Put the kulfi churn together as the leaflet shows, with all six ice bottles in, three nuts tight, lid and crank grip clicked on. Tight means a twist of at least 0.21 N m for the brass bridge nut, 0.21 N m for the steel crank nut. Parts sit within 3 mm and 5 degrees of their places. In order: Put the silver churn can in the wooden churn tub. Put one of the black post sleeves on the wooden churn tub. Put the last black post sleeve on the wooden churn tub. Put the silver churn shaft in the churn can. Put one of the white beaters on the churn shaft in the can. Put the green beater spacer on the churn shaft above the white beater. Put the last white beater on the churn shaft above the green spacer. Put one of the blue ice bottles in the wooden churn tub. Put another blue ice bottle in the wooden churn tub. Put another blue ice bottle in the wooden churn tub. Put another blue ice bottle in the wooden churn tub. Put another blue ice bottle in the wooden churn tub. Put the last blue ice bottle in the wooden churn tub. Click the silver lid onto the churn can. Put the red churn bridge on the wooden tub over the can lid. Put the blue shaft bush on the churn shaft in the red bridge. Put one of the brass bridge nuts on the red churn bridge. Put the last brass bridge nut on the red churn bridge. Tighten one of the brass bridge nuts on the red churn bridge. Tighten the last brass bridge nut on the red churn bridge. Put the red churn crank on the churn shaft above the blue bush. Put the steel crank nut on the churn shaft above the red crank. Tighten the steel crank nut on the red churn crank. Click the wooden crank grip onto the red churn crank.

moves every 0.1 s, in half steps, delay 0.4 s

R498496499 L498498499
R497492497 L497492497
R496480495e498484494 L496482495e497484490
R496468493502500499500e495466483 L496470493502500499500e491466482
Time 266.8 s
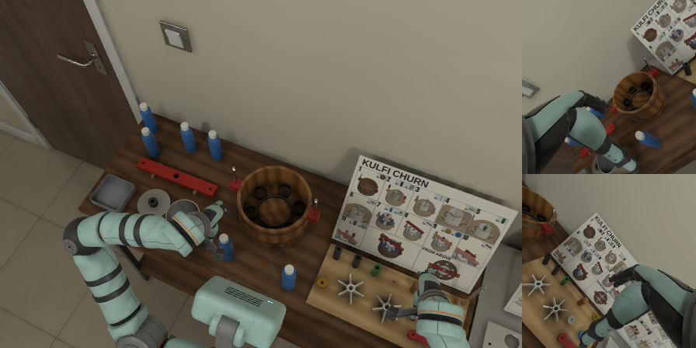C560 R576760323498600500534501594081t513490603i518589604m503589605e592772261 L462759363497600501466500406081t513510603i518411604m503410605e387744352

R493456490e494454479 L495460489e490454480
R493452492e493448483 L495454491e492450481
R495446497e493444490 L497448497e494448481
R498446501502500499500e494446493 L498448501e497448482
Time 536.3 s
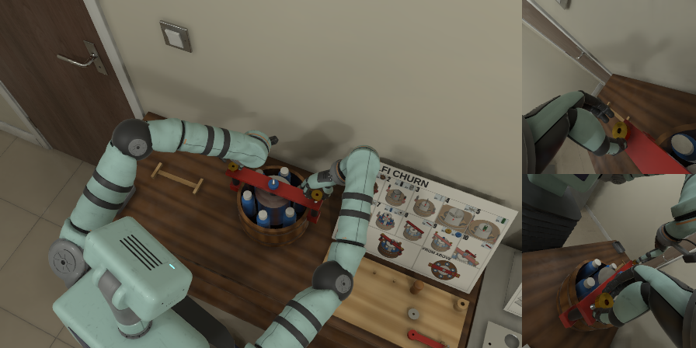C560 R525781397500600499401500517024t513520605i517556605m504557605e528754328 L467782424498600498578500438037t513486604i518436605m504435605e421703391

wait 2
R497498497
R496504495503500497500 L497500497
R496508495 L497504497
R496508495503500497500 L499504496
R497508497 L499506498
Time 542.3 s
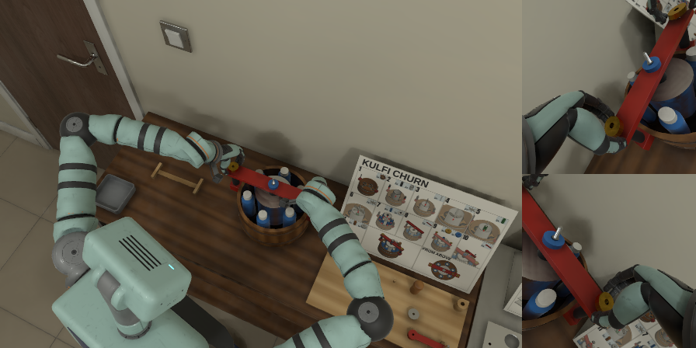C560 R525786397500600498506502600036t513515605i518564606m503564606e545740302 L467787424498600500446499416036t513484605i518436606m504436606e383726415

R496498499499392502500 L497498497499390504500e614444427
R493496498501402502500e428516596 L497496497501400504500e616436399
R493498496500442500500 L499488498504442501500e574458426
L499488498504480499500e529490473
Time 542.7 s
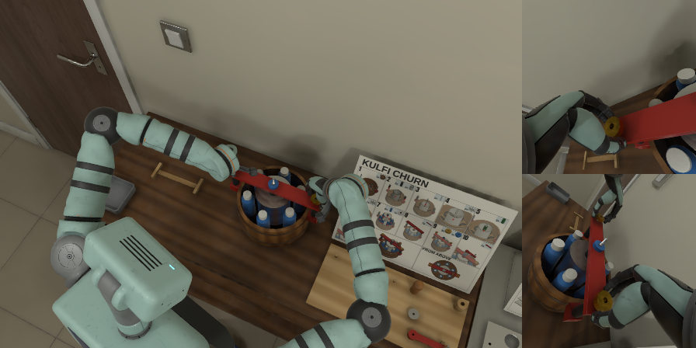C560 R526786397501600498431502573036t513515605i518564606m503564606e541750311 L467787423499600498525498403036t513485605i518436606m504436606e404715408

hold
hold
hold
hold
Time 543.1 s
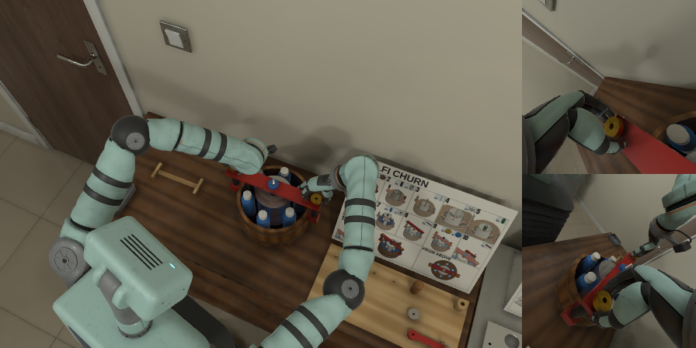C560 R525786397500600499403500525036t513515605i518564606m503564606e533752323 L467787423499600497573499431036t513485605i518436606m504436606e419706394

R499498498
R498498499
hold
hold
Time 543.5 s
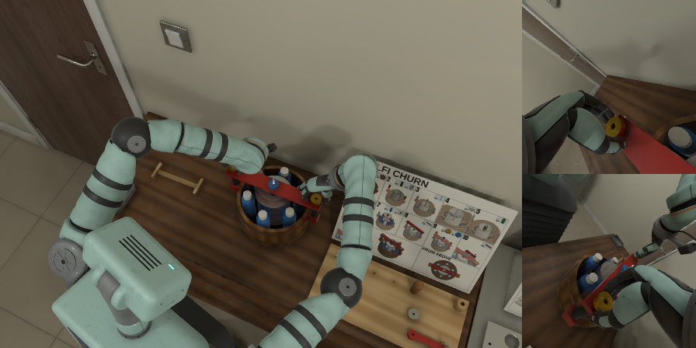C560 R525786397500600499403501524036t513515605i518564606m503564606e532752323 L467787423499600498574500433036t513485605i518436606m504436606e420705393

Rt500502500i500499500m500498500 Lt500499500i500501500m500501500
R498496494t500506500i500494500m500494500 L499498498500502500500t500495500i500506500m500506500
R498494492501502502500e499510502
R498494494501504502500t500505500i500494500m500494500e499514502 L498498499500504500500t500495500i500506500m500506500
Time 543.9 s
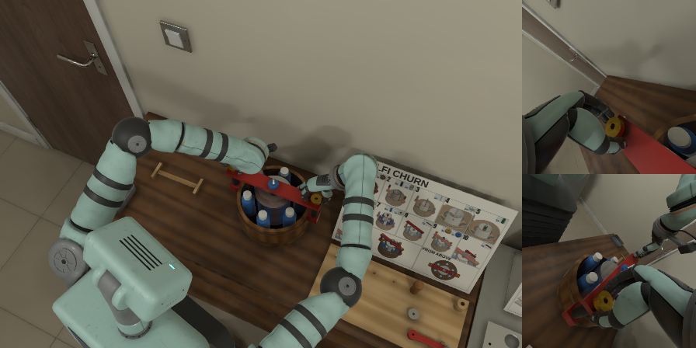C560 R525787397501600498403501524036t513515605i518564606m503564606e532752324 L467787423499600498574500433036t513485605i518436606m504436606e420705393

R497496497500506500500i500498499m500498499e499510502 L498498499500506500500t500496500i500501500
R497496497500512500500t501514496i499491497m500496498 L498498499500512500500t501489497i500509498m500504498
R497496497500524500500t503525492i499485495m501493497 L498498499500524500500t502477492i499516495m500507497
R499498496500556500500t503526490i499484495m501493497 L498498499500556500500t502474490i499518494m500508496
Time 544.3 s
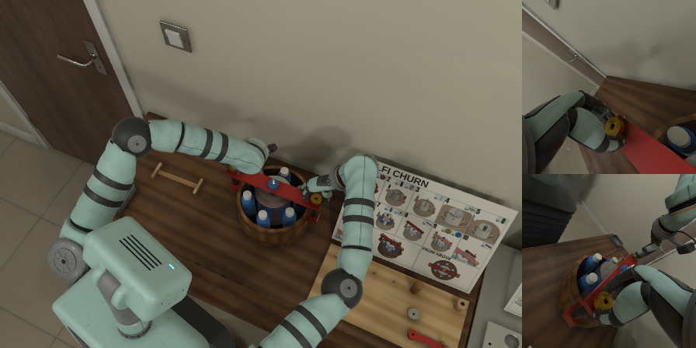C560 R525786397500600499403500525027t513519605i518559606m503559606e532753323 L467787423498600498573500432027t513481605i518440606m504441606e420705393

R498496499500588500500t503525491i499483495m501491497 L496496499500588500500t501477492i499516495
R498496499500602500500 L496496499500602500500t501480494m501507498
R498496499502606499500t503522492i499484495 L496498499499606498500t500479493i500516495
R498496499502606499500t503520494i499486496m500492498 L496498499498608499500t500481494i500514496
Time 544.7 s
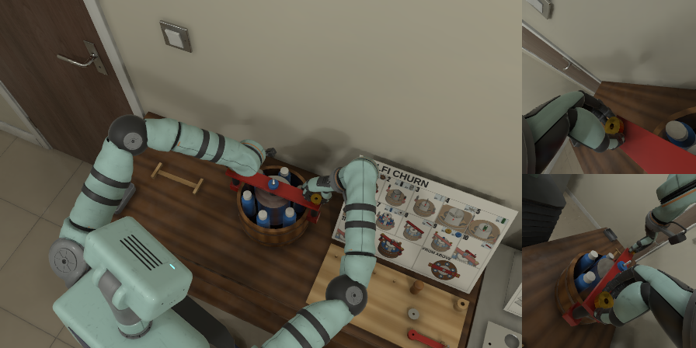C560 R525786397500600498409501541023t512522604i518557605m503557605e535755320 L467787423498600498561500420023t514478604i517442605m503443605e418705395

R498496499500604500500t503518494i499488496m500494498 L498498499498606501500t499484495i500512496m500506498
R498496499500604500500t503516495i500489497 L498498499499606498500t499486496i500511497m500505498
R499496498502604499500t502514496i500490497m500495498 L498498499499606498500t499487497i500510498m500504499
R499496498502604499500t502513497i500491498m500495499 L496496499499604498500t500488497i500509498
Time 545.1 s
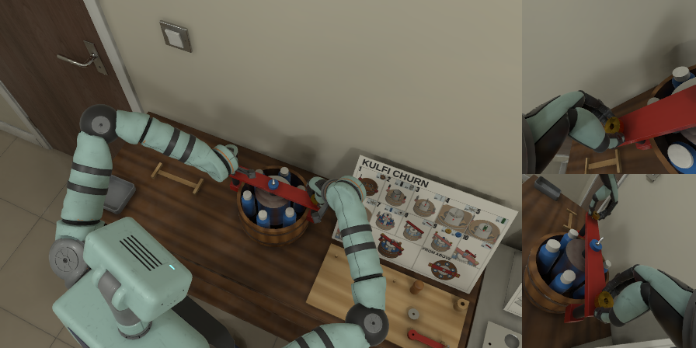C560 R525786397499600499464501593022t512522604i518557605m504557605e544754305 L467787424497600500488500401022t514478604i517442605m503444605e399708405

R499496498500602500500t502512497 L498496499499604498500
R499498498499602498500i499491498 L498498499499604498500e477562519
R500498500498604499500 L498498499498604499500t500489497
R500498500498606499500e423446579 L498498499498606499500
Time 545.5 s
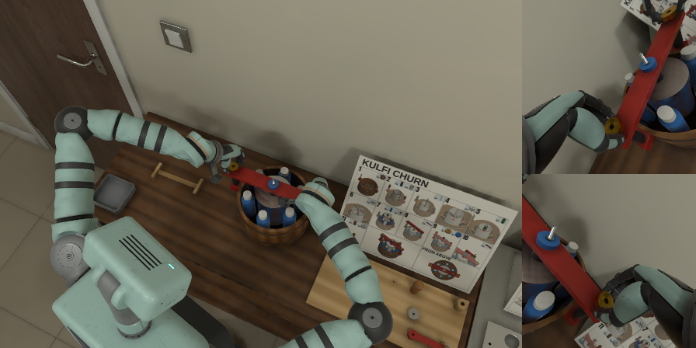C560 R526786397498600500541501591023t512522604i518557605m503557605e545744304 L467787424497600502420499440023t513478604i518442605m503443605e379718412

R499498498497606497500t503514497 L499498498498606499500
R499498498499600496500 L499498498498602499500
R499498496499592498500 L501498498498594501500t500488497i499511497m501506498e578554510
R499498496499570498500e425488549 L501498496500568500500e564550506
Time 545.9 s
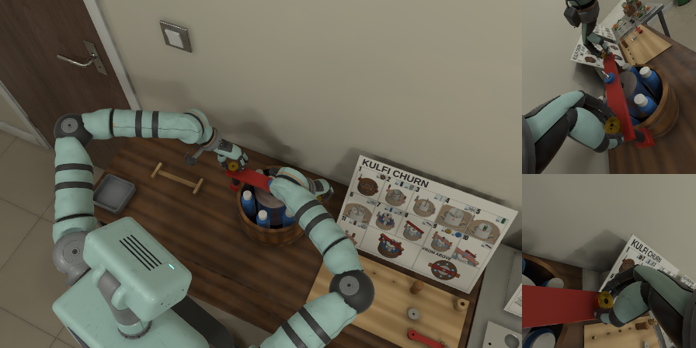C560 R526786396498600501593502536023t512521604i518557605m503557605e535735317 L467787424499600504401498515023t513478604i519442606m503443605e373730416

R499498498499532498500 L501498496500532500500
R499496498500508500500t502512497
Lt501487496
Rt502511497i499492498m500496498 Lt500490498i499507498m500504499
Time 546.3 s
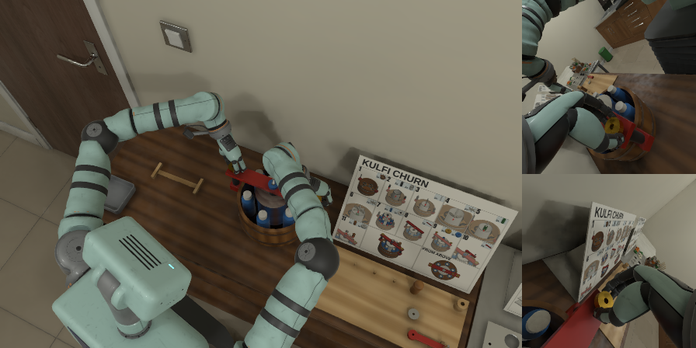C560 R526786396500600502594501466023t513521604i518557605m503557605e518727331 L468787423502600502436500577023t513478604i519442605m503443605e385742419

R497498497500492500500t501506499i499496499m500498499 L499496498500492500500t500495499i499503499m500502499
R497498497498480501500t500501500i501500500m501500500 L499496498500480500500t500499500i500499500m500499500
R499498496498456501500t500499500i500501500m500501500 L499496498500454500500t500501500
R499498496500422500500t499498500i500501500m500501500 L499496498500420500500t500501500i500499500m500498500
